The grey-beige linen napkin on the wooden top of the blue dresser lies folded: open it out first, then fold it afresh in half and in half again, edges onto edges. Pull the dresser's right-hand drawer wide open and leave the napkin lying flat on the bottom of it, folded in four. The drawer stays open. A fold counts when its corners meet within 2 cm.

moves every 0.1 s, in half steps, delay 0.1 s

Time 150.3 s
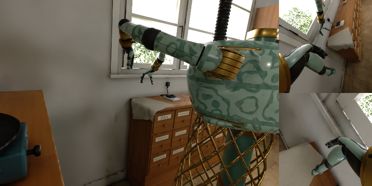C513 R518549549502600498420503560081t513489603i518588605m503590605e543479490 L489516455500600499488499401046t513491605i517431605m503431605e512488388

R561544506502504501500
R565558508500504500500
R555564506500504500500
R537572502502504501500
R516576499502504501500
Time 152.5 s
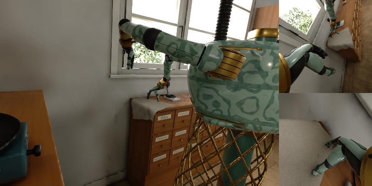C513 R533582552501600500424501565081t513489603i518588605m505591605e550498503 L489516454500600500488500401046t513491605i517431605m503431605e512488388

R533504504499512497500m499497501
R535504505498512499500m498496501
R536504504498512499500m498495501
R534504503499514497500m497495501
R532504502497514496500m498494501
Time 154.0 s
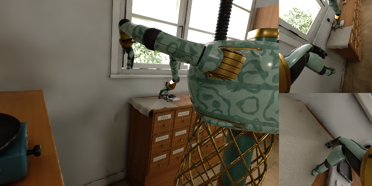C513 R554582557500600500446500584081t513489603i518588605m503589605e557497507 L489516454500600500488500401046t513491605i517431605m503431605e512488388

hold
hold
hold
Rm499497501
hold
hold
hold
Rm499497501
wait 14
R504504495498502499500
R504506495501502503500
Rm499497501
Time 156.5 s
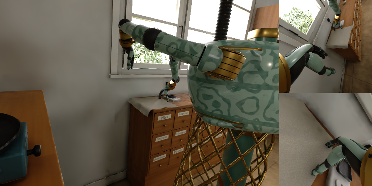C513 R554582557500600501447500585081t513489603i518588605m503590605e556497507 L489516454500600500488500401046t513491605i517431605m503431605e512488389

R504502495m499498501
R508502497498498499500t500501500
R514504498498492499500
R518504500498490499500
R517504501498492499500
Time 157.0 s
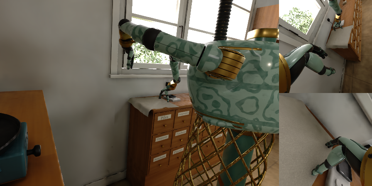C513 R555582558498600502445498583081t513490603i518588605m503590605e557497508 L489516454500600499488500401046t513491605i517431605m503431605e512488388

R517504501498492499500
R518504500499490497500
hold
hold
hold
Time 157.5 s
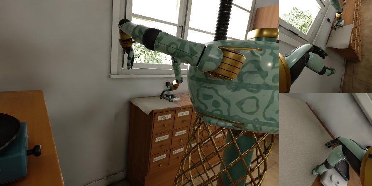C513 R558582558499600502438498579081t513490603i518588605m503590605e560499509 L489516454500600500488500401046t513491605i517431605m503431605e512488388

Rt499500499
Rm499496500
Rt499501500
Rt500502501
Rm500496501
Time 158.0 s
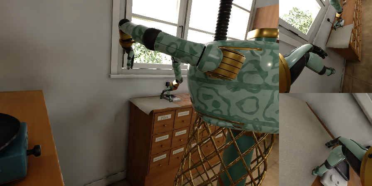C513 R558582558499600502438498579081t513490602i518588605m503590605e560499509 L489516454500600499488499401046t513491605i517431605m503431605e512488388

hold
hold
Rt500502500
hold
Rt500503501
Rt500503501m500495502
hold
Rt500504501
R504504497t500503500
Rt500501500
hold
Rm500495501
hold
hold
Rt500501500
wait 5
Rm500495500
hold
hold
Rt500501500m500497501
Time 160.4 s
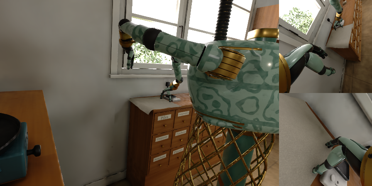C513 R559582559499600502438498579081t513493603i518588605m504588605e561499509 L489516454500600499488500401046t513491605i517431605m503431605e512488388

Rm500497501
hold
Rm500497501
hold
hold
Rm500498501
hold
hold
R502504496
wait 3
R501468498500496500500t499511503i500492501m500492501
R498438495500490500500t499511502i500488501m500488500
R493440488504480502500t499509501i500489500m500489499
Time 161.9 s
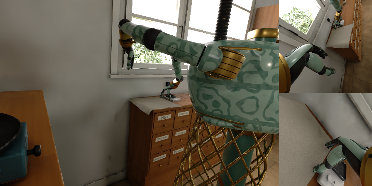C513 R559577559499600502437498577074t513498604i518584606m504585606e560497508 L489516455500600499488499401046t513491605i517431605m503431605e512488388

R482452481508472502500t500502499m500497499
R472460474510470502500t500501499i500501499m500496500
R466466473509468504500t500499500i500501500m500498500
R461472471507468503500t500506500i500497500m500495500
R457476469508468502500t500502500i500499500m499500500
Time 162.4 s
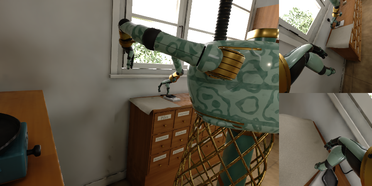C513 R551565554495599509418491557060t513504605i518576606m504576605e556488505 L489516454500600500488500401046t513491605i517431605m503431605e512488388

R459482470510468502500t500506500i500497500m500499500
R463486471509470500500t500497500i500501500
R468492474508472493500t500497500
R471496478509474486500i500501500
R472498480508474482500
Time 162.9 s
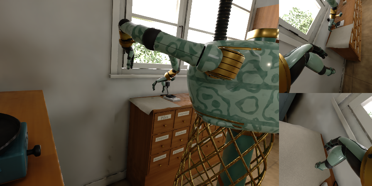C513 R540562547495599516405491530057t513505605i518575605m504574605e551484500 L489516455500600499488499401046t513491605i517431605m503431605e512488388

R474498479508474482500
R474498479508474482500
R473496478508476482500
R473496478510476483500
R473498478510474483500
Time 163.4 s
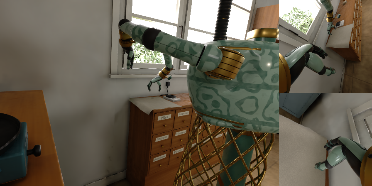C513 R532561542508597525400507506058t513504605i518575606m504574605e542483493 L489516455500600499488499401046t513491605i517431605m503431605e512488388

R473498478508474482500
R473498478508474482500
R473500478508476482500
R473500477510476483500
R473498477510474483500
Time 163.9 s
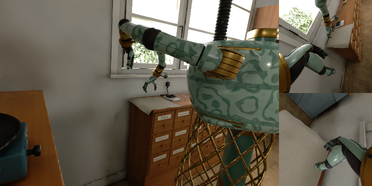C513 R524561537518591536405525483058t513504605i518575606m504574605e535485484 L489516455500600499488499401046t513491605i517431605m503431605e512488388

R474498479509474480500
R474500479508476482500
R475500477508476482500
R475500477508476482500
R475502477511476481500
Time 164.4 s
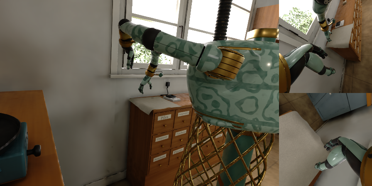C513 R516561532524584549418544464058t513504605i518575606m504574605e530487475 L489516455500600499488499401046t513491605i517431605m503431605e512488388

R464508472515484478500
R454516465518492475500
R450528461520494476500
R451538459520494476500
R457546464518494475500
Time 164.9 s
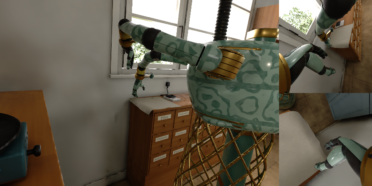C513 R505565525535568565435567464058t513504605i518575606m504574605e525497462 L489516454500600499488499401046t513491605i517431605m503431605e512488388

R468552470518494475500
R482558481519496478500
R493562490516496479500
R506556496511498485500
R514548502506500492500
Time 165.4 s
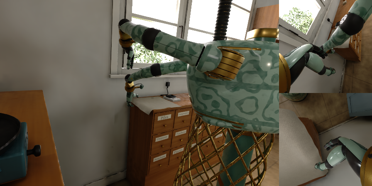C513 R498581520545546576455585475058t513504605i518575606m504574605e526518462 L489516455500600499488499401046t513491605i517431605m503431605e512488388

R516542503503500493500
R517528501503498495500e531530565
Re514512531
hold
hold
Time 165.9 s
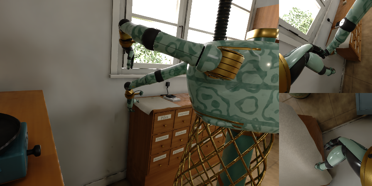C513 R500589522547542578459588477058t513504605i518575606m504574605e532527475 L489516455500600499488499401046t513491605i517431605m503431605e512488388

hold
hold
R518494500
R533490504501500503500
R540486503
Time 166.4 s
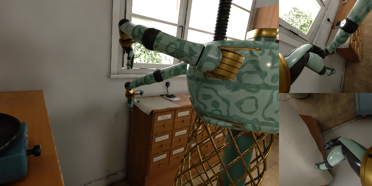C513 R501589522547542577459588477058t513504605i518575606m504574605e531526471 L489516455500600499488499401046t513491605i517431605m503431605e512488388

R541486506502500501500
R538486513503500499500
R526478510
R509466500
R500460496
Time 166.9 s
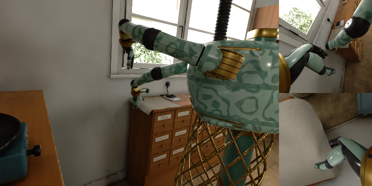C513 R509584525546542578458588478058t513504605i518575606m504574605e527522459 L489516455500600499488499401046t513491605i517431605m503431605e512488388

R499460493e491474500
R501466494e494478499
R500474496
R502484496
hold
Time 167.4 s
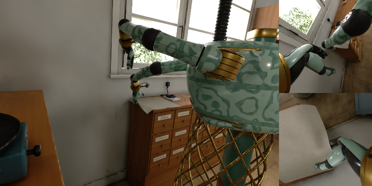C513 R508576524547541578458588478058t513504605i518575606m504574605e525516456 L489516454500600499488500401046t513491605i517431605m503431605e512488388

hold
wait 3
R506496496
hold
hold
Rt500502500i500499500m500498500
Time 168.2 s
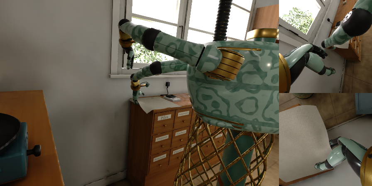C513 R508575524547541578459588478058t513504605i518575606m504574605e525515456 L489516455500600499488499401046t513491605i517431605m503431605e512488388

R502500496t500505500i500496500m500495500
hold
R502500496t500505500i500496500m500495500
R501500498t500504500i500496500m500495500
R501500498t500504500i500496500m500495500
R502502496t500504500i500495500m500495500
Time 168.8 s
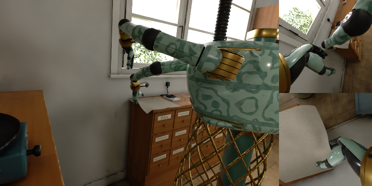C513 R508576524547541578459588478047t513510605i518570606m504568605e525515456 L489516455500600499488499401046t513491605i517431605m503431605e512488388

Rt500504500i500495500m500495500
R502500496t500504500i500495500m500495500
R500500496t500504500i500494500m500495500
R500500496t500504500i500494500m500495500
R502500496t500504500i500494500m500495500
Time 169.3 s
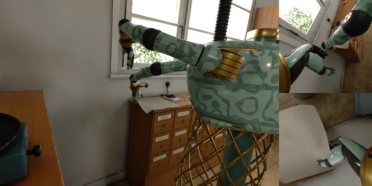C513 R507576524547541578459588478034t513515605i518563606m504561605e525516457 L489516455500600499488499401046t513491605i517431605m503431605e512488388

R502500496t500504500i500494500m500495500
R502500496t500504500i500494500m500495500
R502500496t500505500i500494500m500495500
R502500496t500505500i500494500m500495500
R502500496t500505500i500494500m500495500
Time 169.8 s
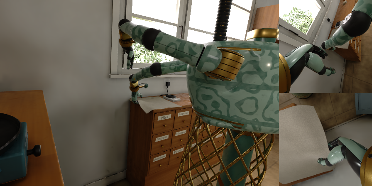C513 R506577524547541578459588478021t513521605i517554606m504553605e525517457 L489516455500600499488499401046t513491605i517431605m503431605e512488388

R502500496t500505500i500494500m500495500
R502500496t500505500i500494500m500495500
R502500496t500505500i500493500m500495500
Rt500505500i500493499m500495500
Rt500505500i500493499m500495500
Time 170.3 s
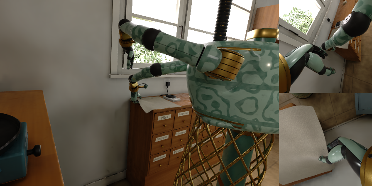C513 R506578523547541578459588478006t513528605i518546606m504546605e526517458 L489516455500600499488499401046t513491605i517431605m503431605e512488388

Rt500506500i500494498m500495500
Rt500506500m500494500
Rt500505499i500498499m500499499
Rt501512496i499493497m500497498
Rt502518493i498489495m500495497
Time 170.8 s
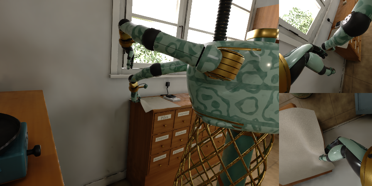C513 R506578523547541578459588478000t512530606i518541605m504540606e526517458 L489516455500600499488499401046t513491605i517431605m503431605e512488388

Rt502522492i498487494m500493497
hold
hold
hold
hold
R505486498493500514500
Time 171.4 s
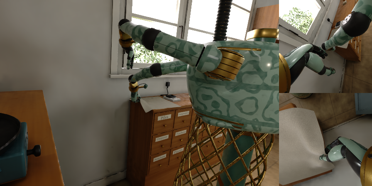C513 R506578523547541578459588478000t512530606i518541605m503538605e526517458 L489516455500600499488499401046t513491605i517431605m503431605e512488388

R507476499485500526500
R512472499485500528500
R513472501485500528500
R519470507485500528500
R526468510485500528500
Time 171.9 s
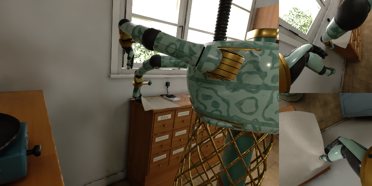C513 R507573524536559572441575469000t512530606i518541605m503538605e524505457 L489516454500600499488500401046t513491605i517431605m503431605e512488388

R535466514485500526500
R544466519485500526500
R550470521485500528500
R553474523485500528500
R556478526485500528500
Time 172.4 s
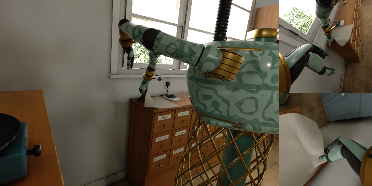C513 R516565528517576562424550460000t512530606i518541605m503538605e528488468 L489516455500600500488500401046t513491605i517431605m503431605e512488388

R558484527485500526500
R560488528485500526500
R562492529486500529500
R562498529486500529500
R561502531485500526500
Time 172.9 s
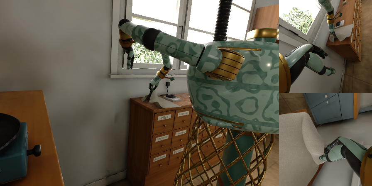C513 R531561536494586550413521454000t512531606i518541605m503538605e540482488 L489516455500600500488500401046t513491605i517431605m503431605e512488388

R559506530485500526500
R558510527485500526500
R558516527486500525500
R556522526490500522500
R555528524493502514500
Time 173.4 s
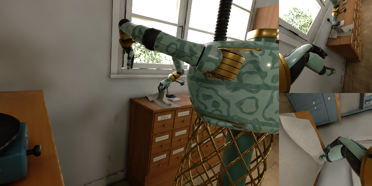C513 R546564545471588537412491453000t512531606i518541605m503538605e559490507 L489516455500600500488500401046t513491605i517431605m503431605e512488388

R552534522497502507500
R543540518498500504500
R533544513
R526542510
R521534508
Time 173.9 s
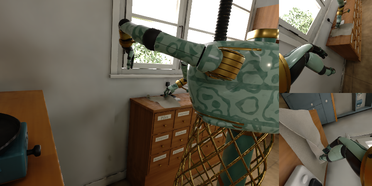C513 R559574551464587533413482454000t512531606i518541605m503538605e577504513 L489516455500600500488500401046t513491605i517431605m503431605e512488388

R514516502
hold
R498496495
hold
hold
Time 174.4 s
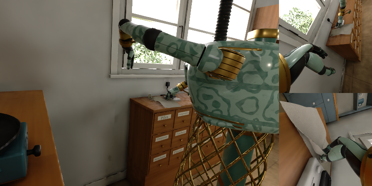C513 R562579553464587534413482454000t512530606i518541605m503538605e584509513 L489516454500600500488500401046t513491605i517431605m503431605e512488388

hold
hold
R499496493t502518493i499489495m501498498
Rt501506497i500501499m501508500
R498492490t501493499i500515501m500515501
R498486486t500487499i499518501m500521501
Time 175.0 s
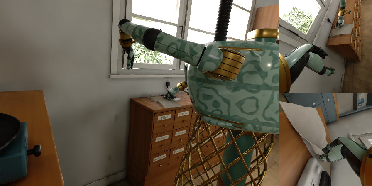C513 R561579553464587534413482454000t512532605i520542605m503542605e583509513 L489516455500600499488499401046t513491605i517431605m503431605e512488388

R500470480t501484500i499519500m500516500
R504458478500502500500t500490500i499510499m501510500
R502462481497512501500t500496500
R499472484493524501500
R497478488492528498500
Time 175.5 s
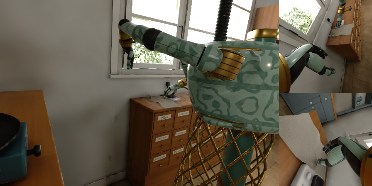C513 R561571549467588535410482460030t513518604i518561605m504560605e575501513 L489516454500600499488499401046t513491605i517431605m503431605e512488388

R497480488492528498500
R497482488493530501500
R497482488493530501500
R497480488492528498500
R497480488492528498500
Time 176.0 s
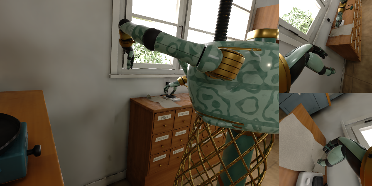C513 R561566547478590536403480489031t513518604i518561605m504561605e567493510 L489516455500600499488499401046t513491605i517431605m503431605e512488388

R496482489494526499500
R498484490494522499500
R501490494496514500500
hold
hold
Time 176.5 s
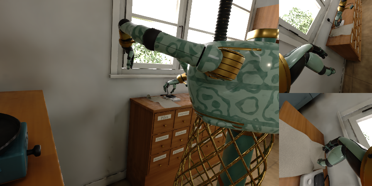C513 R560562545485593535402481509031t513518604i518561605m504561605e561487507 L489516454500600499488499401046t513491605i517431605m503431605e512488388

hold
hold
R499498497
R497498496
hold
hold
